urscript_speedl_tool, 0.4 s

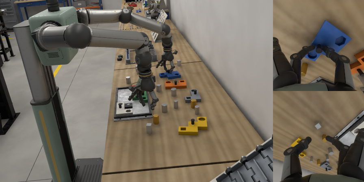R -3 618 1151, 0 100 0, -69 0 73, 40, tips 0 -30 145, 23 102 129, 0 28 146, -23 99 133. L 165 732 1861, 0 100 0, 59 0 -81, 20, tips 0 21 145, 23 -102 129, 0 -18 147, -23 -102 129. Base. Camera 772, -4 42 90, 100 9 0

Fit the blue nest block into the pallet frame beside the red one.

speedl(in_tool([0.000, 0.000, 0.000, 0.00, 0.00, 0.00]), a=5) # right
rq_move(174) # right
set_thumb([0.000, 0.000, 0.000]) # right
set_index([0.000, 0.000, 0.000]) # right
set_middle([0.000, 0.000, 0.000]) # right
set_ring([0.000, 0.000, 0.000]) # right
speedl(in_tool([0.000, 0.000, 0.000, 0.00, 0.00, 0.00]), a=5) # left
rq_move(255) # left
set_thumb([0.000, -0.008, 0.000]) # left
set_index([0.000, 0.000, 0.000]) # left
set_middle([0.000, 0.020, -0.003]) # left
set_ring([0.000, 0.000, 0.000]) # left
set_base([0.000, 0.000, 0.000])
